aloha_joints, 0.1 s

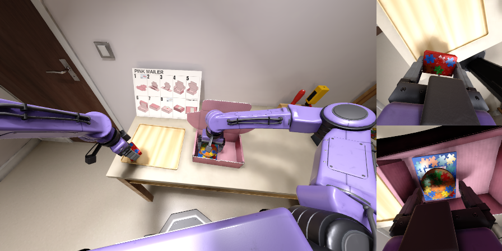R joints 106 50 61 118 -65 -83 108, 435 -180 47, 0 0 -100, -33 -94 0, 94. L joints 160 9 7 126 5 -32 -39, 435 190 127, 12 -17 -98, -80 -59 0, 74. Torso joints 710. Base. Camera 126 -13 622, 63 -11 -77, -17 -99 0
[2.785, 0.153, 0.126, 2.192, 0.081, -0.553, -0.688, 0.79, 1.846, 0.873, 1.061, 2.051, -1.133, -1.456, 1.888, 1.00, 0.710, 0.000, 0.000, 0.000]

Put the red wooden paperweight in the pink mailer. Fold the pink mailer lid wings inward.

[2.786, 0.153, 0.126, 2.193, 0.081, -0.553, -0.688, 0.68, 1.893, 0.880, 1.066, 2.062, -1.076, -1.491, 1.891, 1.00, 0.710, 0.000, 0.000, 0.000]
